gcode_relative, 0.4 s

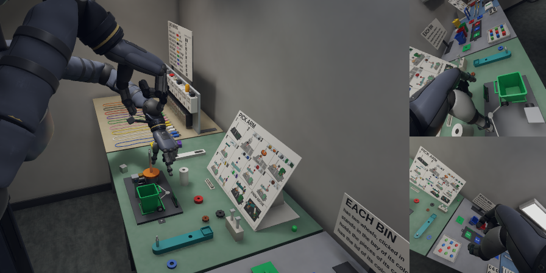R 420 -300 557, 0 0 -100, 98 19 0, 23, tips 14 21 124, 15 74 125, 6 43 74, -10 40 66, -21 39 59. L 456 113 145, -11 -12 -99, -52 85 -5, 68, tips 15 10 124, 15 -103 125, 6 -43 74, -10 -40 66, -21 -39 60. Base. Camera 426 -872 788, 17 87 -47, 98 -18 1

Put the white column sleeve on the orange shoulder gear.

T1 G91 G1 X0.0 Y0.0 Z0.0 A0.0 B0.0 C0.0 S23.2
T2 G91 G1 X48.9 Y45.2 Z-7.2 A-3.8 B6.9 C13.8 S68.1
